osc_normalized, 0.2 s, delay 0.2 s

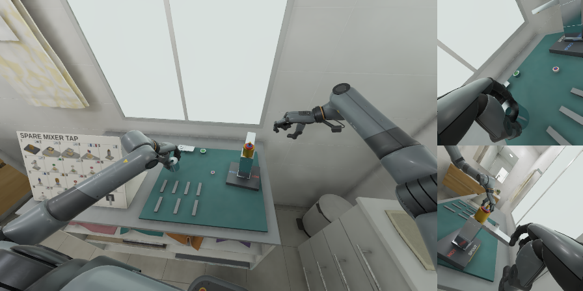R 693 -119 208, 2 34 -94, 7 94 34, 26, tips 17 17 108, 27 75 109, 6 43 75, -13 40 67. L 506 342 92, 0 0 -100, -99 16 0, 42, tips 17 -16 123, 26 -75 124, 6 -75 125, -13 -42 58. Base. Head 15 43. Camera 130 22 606, 71 19 -68, 26 -97 0

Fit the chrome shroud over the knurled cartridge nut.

[0.000, 0.000, 0.000, 0.000, 0.000, 0.000, 0.47, 0.000, 0.000, 0.000, 0.000, 0.000, 0.000, 0.000, 0.000, 0.000, 0.000, 0.000, 0.000, 0.053, -0.276, 0.191, -0.007, -0.005, -0.309, 0.42, 0.000, 0.000, 0.000, 0.000, 0.000, 0.000, 0.000, 0.000, 0.000, 0.000, 0.000, 0.000, 0.000, 0.000, 0.000, 0.000, 0.000]
